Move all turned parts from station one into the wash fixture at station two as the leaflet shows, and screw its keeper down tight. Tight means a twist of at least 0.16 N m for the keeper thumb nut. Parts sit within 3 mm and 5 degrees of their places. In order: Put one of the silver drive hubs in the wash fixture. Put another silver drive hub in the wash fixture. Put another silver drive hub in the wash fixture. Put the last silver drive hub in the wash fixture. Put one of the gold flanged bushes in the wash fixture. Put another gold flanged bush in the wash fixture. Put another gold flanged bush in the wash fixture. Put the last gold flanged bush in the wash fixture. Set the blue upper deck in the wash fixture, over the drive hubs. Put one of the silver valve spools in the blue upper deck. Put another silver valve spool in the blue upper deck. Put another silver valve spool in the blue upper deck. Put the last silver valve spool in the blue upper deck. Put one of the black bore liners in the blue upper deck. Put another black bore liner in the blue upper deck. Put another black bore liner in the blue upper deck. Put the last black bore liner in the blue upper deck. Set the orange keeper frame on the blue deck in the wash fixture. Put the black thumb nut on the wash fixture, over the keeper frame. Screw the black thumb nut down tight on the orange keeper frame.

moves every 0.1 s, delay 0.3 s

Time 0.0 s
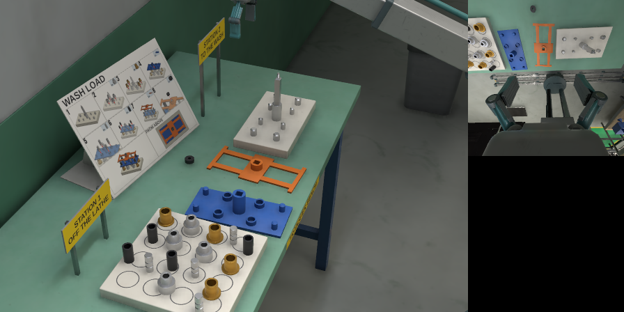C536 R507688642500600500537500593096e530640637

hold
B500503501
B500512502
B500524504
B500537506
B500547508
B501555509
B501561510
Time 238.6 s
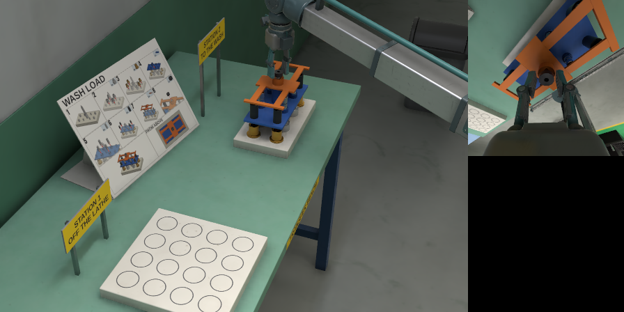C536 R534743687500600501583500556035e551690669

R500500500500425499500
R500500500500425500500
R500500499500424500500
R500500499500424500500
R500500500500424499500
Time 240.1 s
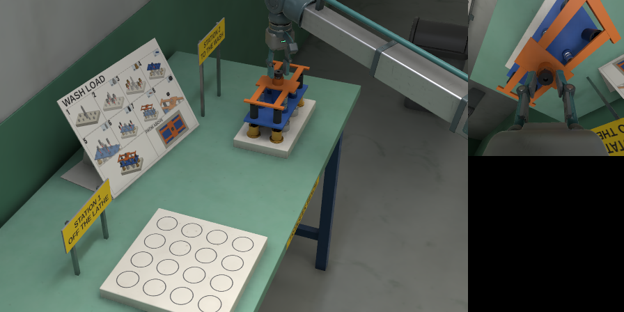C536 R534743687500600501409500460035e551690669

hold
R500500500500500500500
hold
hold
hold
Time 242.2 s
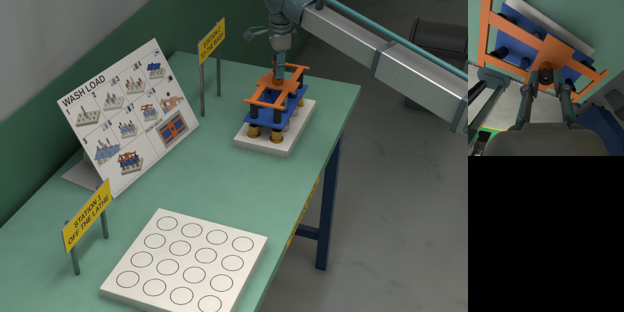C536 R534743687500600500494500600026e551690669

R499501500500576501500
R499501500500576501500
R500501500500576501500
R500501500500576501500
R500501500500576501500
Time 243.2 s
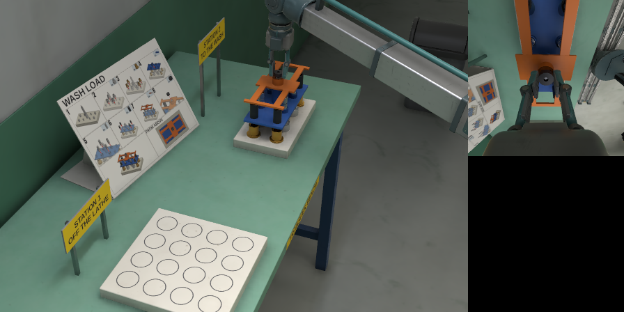C536 R534743687500600501591500459026e551690669

R500501500501576501500
R500501500501576501500
R499501500501572501500
R499501500501553501500
hold
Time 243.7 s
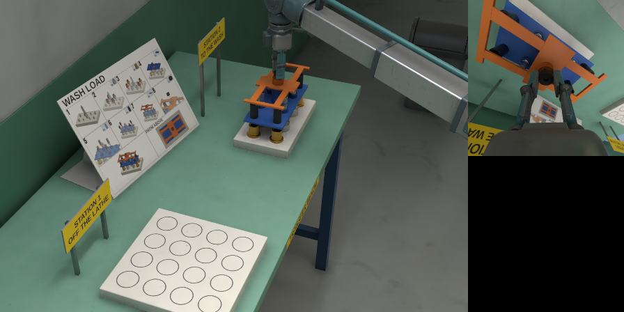C536 R534743687500600500512500401026e551690669

hold
hold
R499501500500502500500
hold
hold
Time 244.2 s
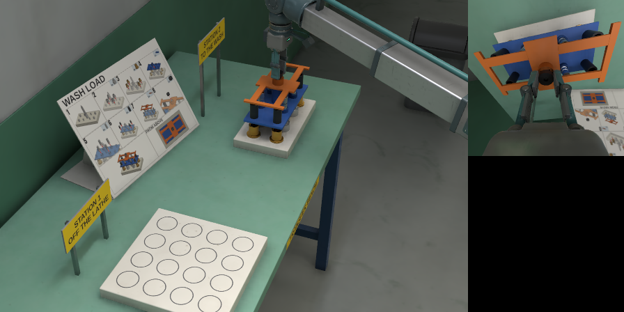C536 R534743687500600501449501414026e551690669

hold
R499501500500499500510
R499501500500499500509
hold
hold
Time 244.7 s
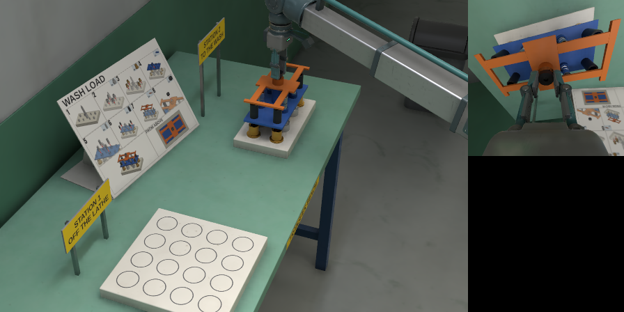C536 R534743687500600501447501415026e551690669

R501499500500496500500
R501499500500477500500
R501500500500455500500
R500500500500437500500
R500500500500429500500
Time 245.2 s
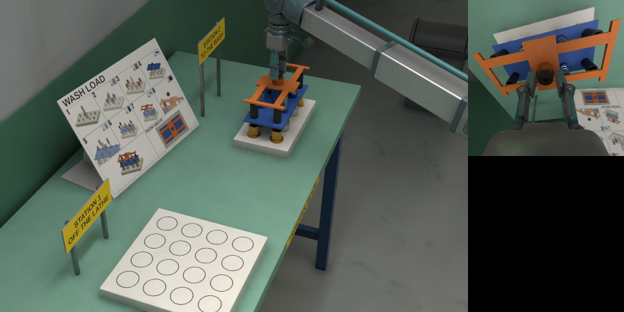C536 R534744687500600501448501414035e551690669

R500500500501426499500
R500500500501425499500
R500500500501424499500
R500500500500424499500
R500500500500424499500
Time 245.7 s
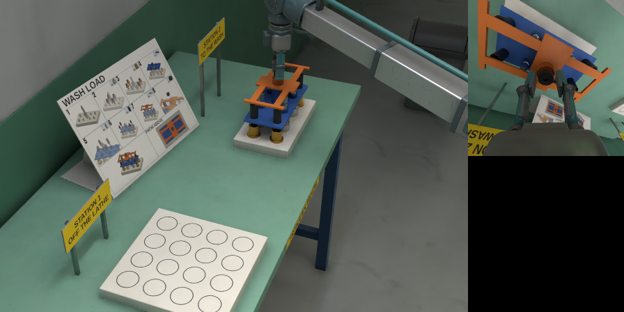C536 R534744687500600501512501401035e551690669

R500500500500424499500
R500500500500424499500
R500500500500424499500
R500500500500425499500
R500500500500425499500
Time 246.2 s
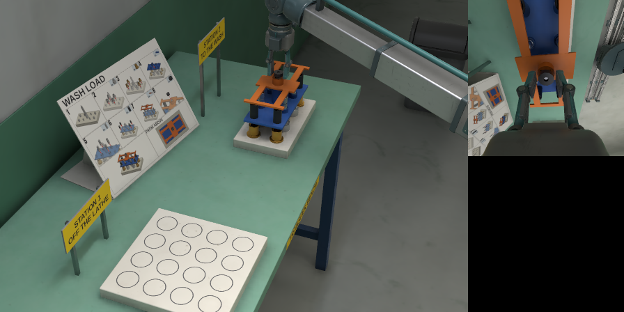C536 R534744687500600501595500468035e551690669

R500500500500424499500
R500500500500424499500
R500500500500424499500
R500500500500424499500
R500500500500424499500
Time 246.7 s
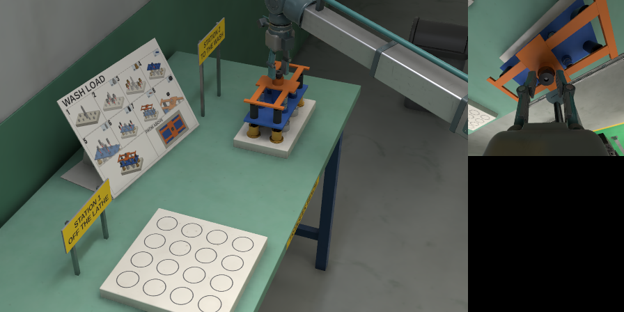C536 R534744687500600501576499565035e551690669

R500500500500424499500
R500500500500424499500
R500500500500424500500
R500500500500424500500
R500500500500425500500
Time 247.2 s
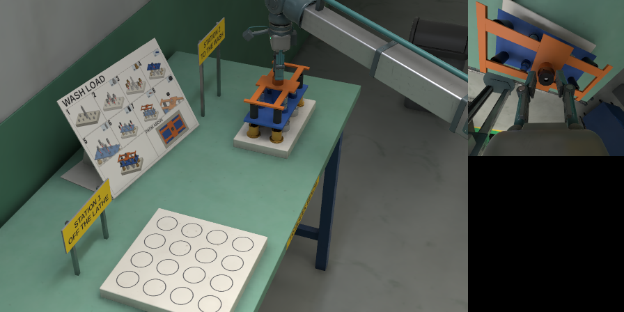C536 R534744687500600501483499599035e551690669

R500500500500425499500
R500500500500424499500
R500500500500424499500
R500500500500428499500
R500500500500447500500
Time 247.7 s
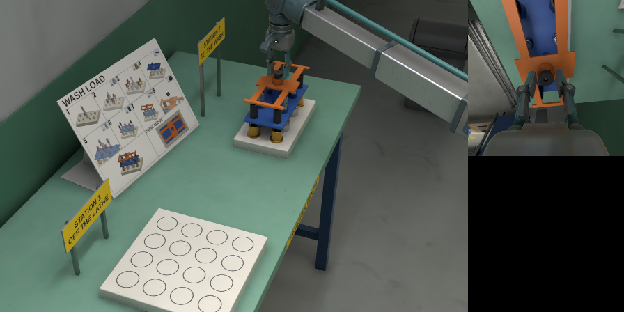C536 R534744687500600501407499537035e551690669

R500500500500469500500
hold
R500500500500496500465
hold
hold
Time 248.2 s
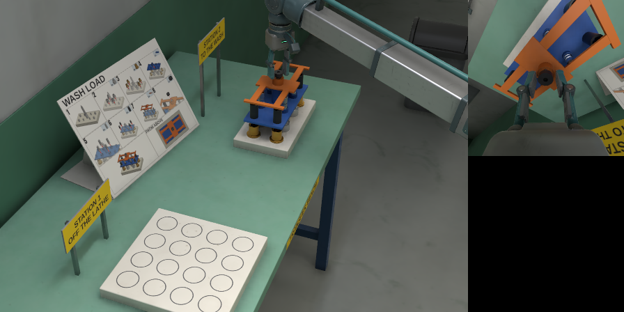C536 R534744687500600501409500458035e551690669

hold
hold
hold
hold
hold
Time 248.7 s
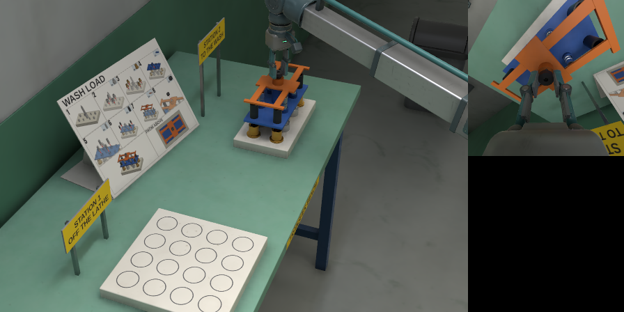C536 R534744687500600501412500452026e551690669

R500500500500523501500
R500500500500546501500
R499500500500564501500
R499500500500572501500
R499500500500574501500
R499500500500575501500
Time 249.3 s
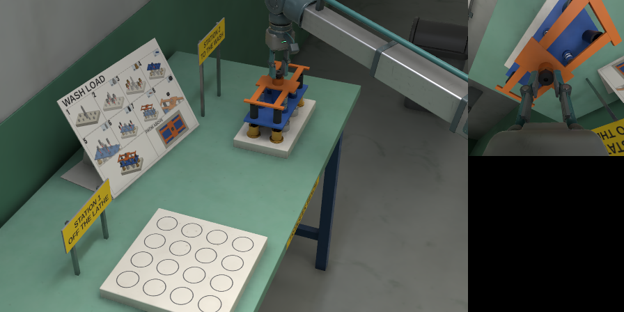C536 R534744687500600501405500469026e551690669

R500500500500576501500
R500500500500576501500
R500500500501576501500
R500500500501576501500
R499500500501576501500
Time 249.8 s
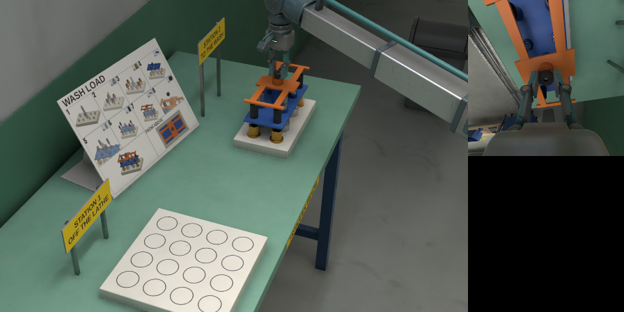C536 R534744687501600501422500562026e551690669

R499500500501576501500
R499500500501576501500
R500500500501576501500
R500500500501576501500
R500500500501576501500
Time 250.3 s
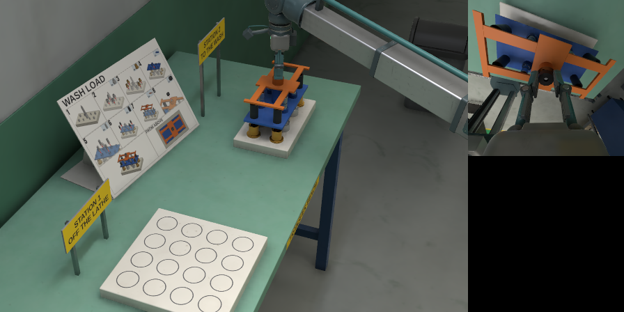C536 R534744687500600500513500599026e551690669

R499500500500576501500
R499500500500576501500
R499500500500576501500
R499500500500576501500
R500500500500576501500
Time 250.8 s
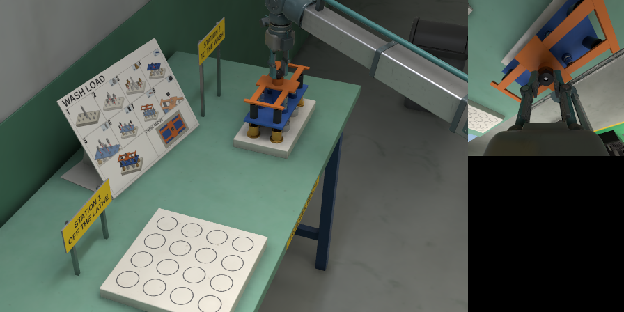C536 R534744687500600501592500540026e551690669

R500500500500576501500
R500500500501576501500
R499500500501576501500
R499500500501576502500
R499500500501576502500
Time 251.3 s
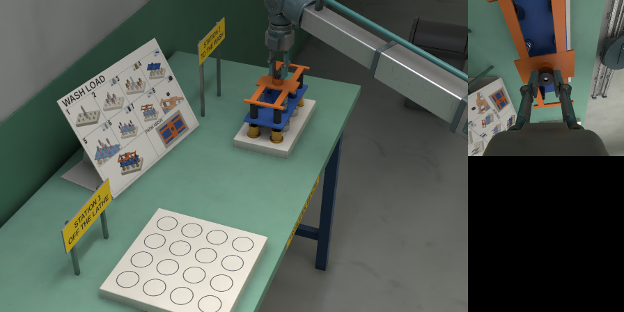C536 R534744687501600500581500442026e551690669

R500500500501576501500
R500500500501572501500
R499500500501553501500
hold
hold
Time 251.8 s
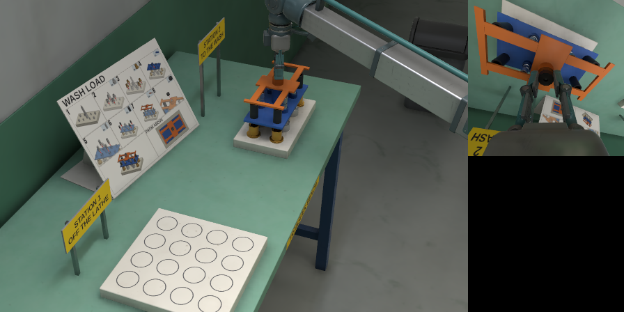C536 R534744687500600500502500400026e551690669

hold
hold
hold
R499500500500500500510
R499500500500500500509
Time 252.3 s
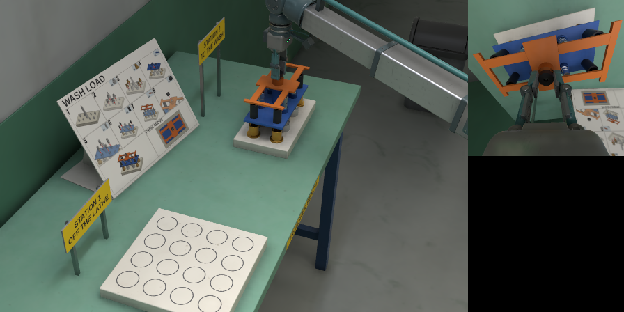C536 R534744687500600501448501415026e551690669

hold
hold
hold
R501500500
R501500500500496500500
R501500500500478500500
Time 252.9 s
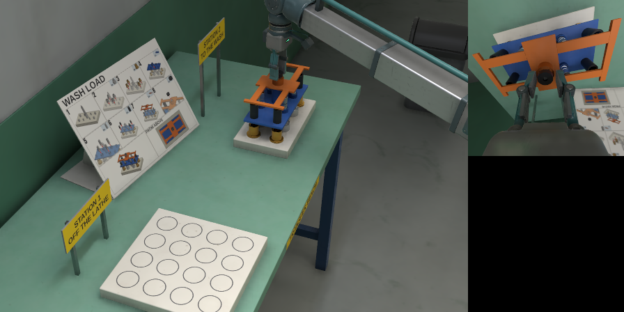C536 R534744687500600501447500415035e551690669

R500500500500457500500
R500500500500440500500
R500500500500432499500
R500500500501430499500
R500500500501429499500
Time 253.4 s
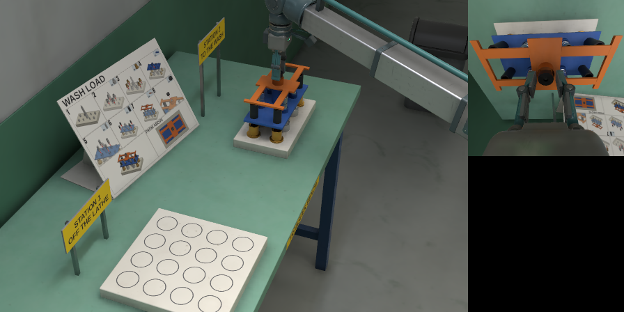C536 R534744687500600501464501407035e551690669

R500500500500428499500
R500500500500428499500
R500500500500428499500
R500500500500428500500
R500500500500428500500
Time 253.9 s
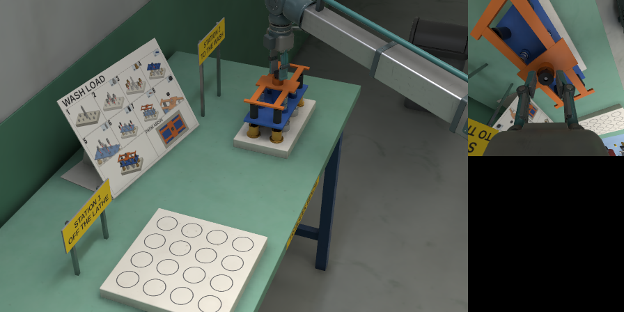C536 R534744687500600501562501422035e551690669

R500500500500428499500
R500500500500428499500
R500500500500428499500
R500500500500427499500
R500500500500431499500
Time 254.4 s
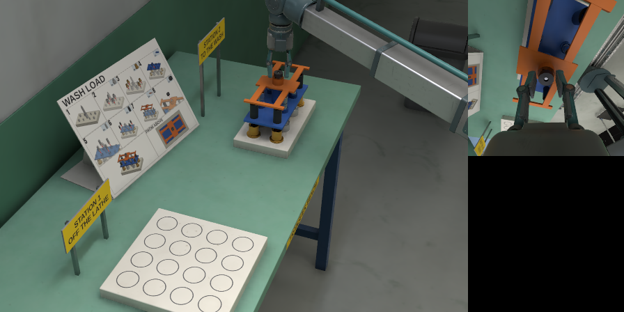C536 R534744687500600501600500508035e552690669

R500500500500449500500
R500499500500471500500
hold
R500500500500496500465
R500500500
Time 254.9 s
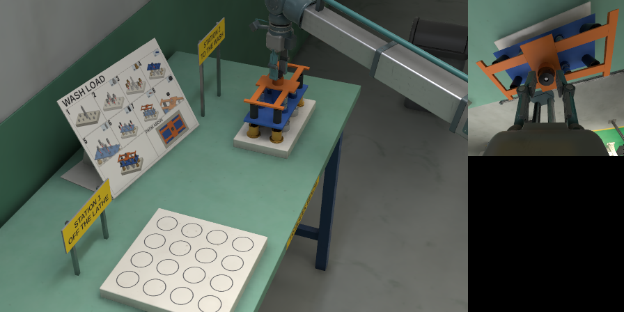C536 R534744687500600501561499579035e551690669

hold
hold
hold
hold
hold
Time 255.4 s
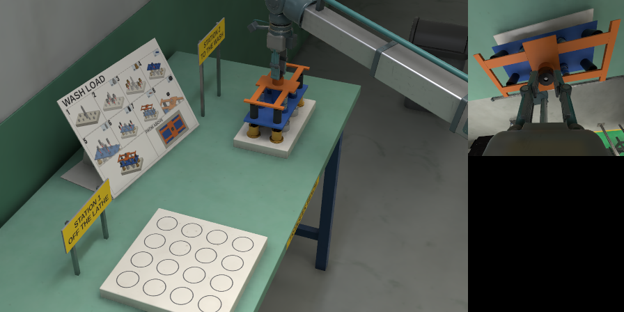C536 R534744687500600501553500585026e552690669

hold
R500500500500521500500
R500500500500543500500
R500500500500560500500
R500500500500567501500
R500500500500569501500
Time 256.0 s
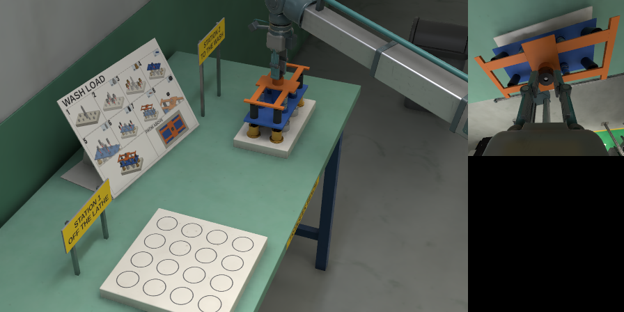C536 R534744687500600501561499580026e551690669

R500500500500570501500
R500500500500570501500
R500500500500570501500
R500500500500570501500
R500500500500568501500
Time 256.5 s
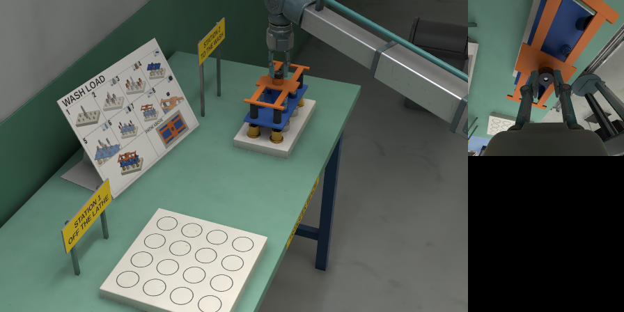C536 R534744687500600501600500502026e551690669

R500500500500557501500
R499500500501544501500
R499500500501533501500
R499500500501528501500
R499500500501526501500
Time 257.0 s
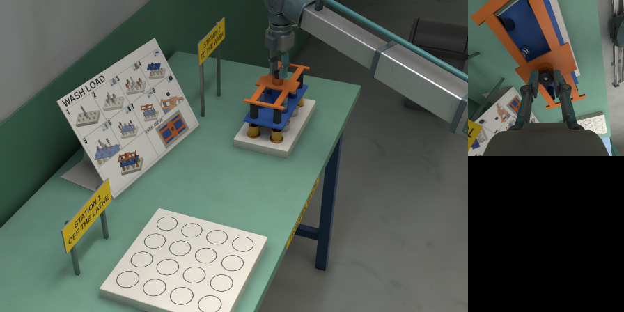C536 R534744687501600500569500428026e551690669

R500500500500526501500
R500500500500526501500
R500500500500526501500
R500500500500526501500
R500500500500525500500
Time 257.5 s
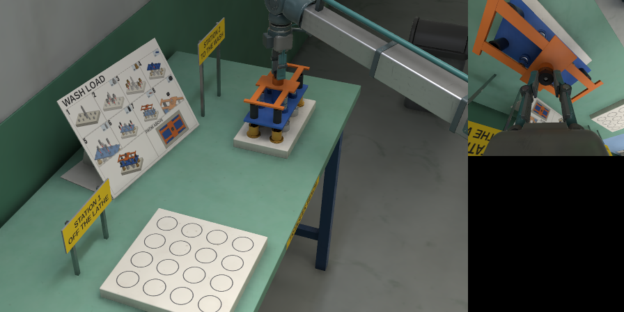C536 R534744687500600501532501405026e551690669

R500500500500519500500
hold
hold
hold
hold
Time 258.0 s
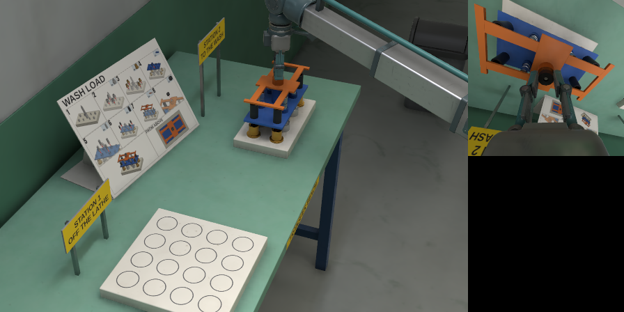C536 R534744687500600501502501400027e551690669

hold
R500500500500500500510
hold
hold
hold
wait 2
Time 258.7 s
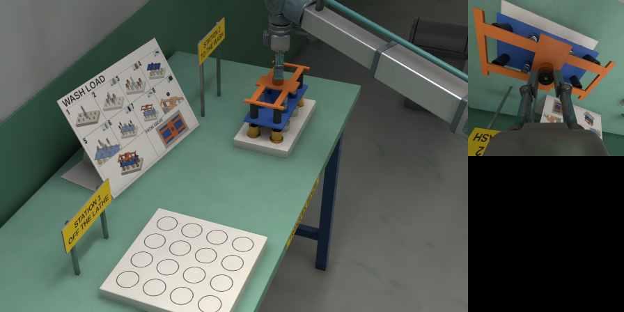C536 R534744687500600501500501400027e551690669

R500495500
R500488500
R503479499500500500540
R509471497500500500540
R521467492500500500540
R535466486500500500540
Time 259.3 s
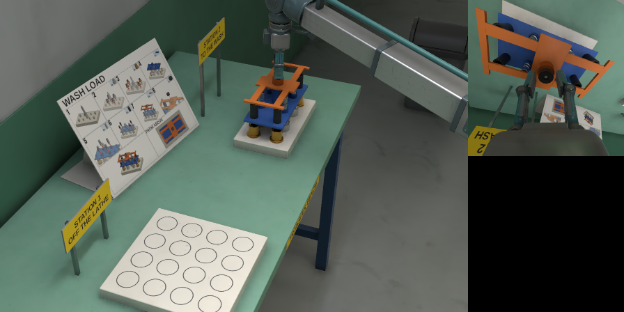C536 R534742687500600501500501400037e551689669

R547467481500500500540
R553468478500500500533
R552472478
R547478480
R536488485
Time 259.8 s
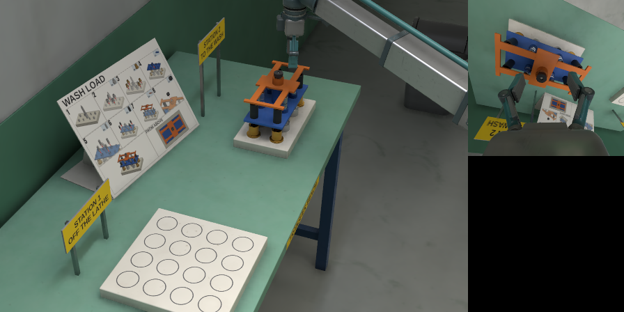C536 R545729683500600501500501400083e560679666

R524498490
R513504494
hold
hold
R501501500
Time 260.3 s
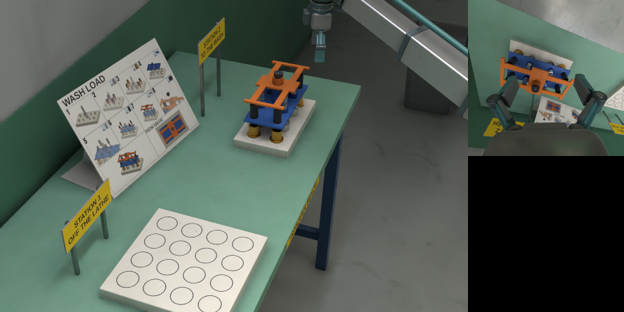C536 R561723677499600501500501400095e576672658

hold
hold
hold
hold
hold
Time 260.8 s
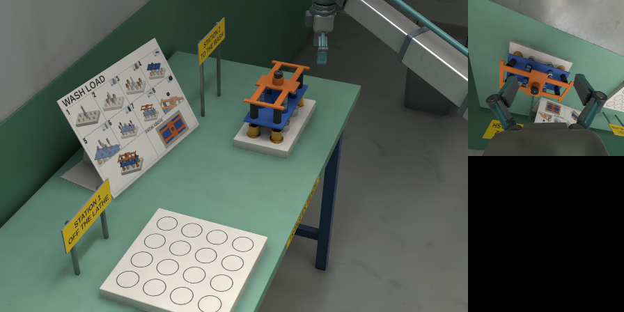C536 R562724676500600501500501400095e578673657

hold
hold
hold
hold
hold
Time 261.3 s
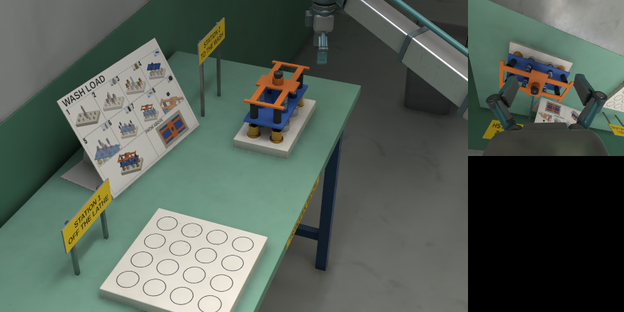C536 R562724676500600501500501400095e578673658

done
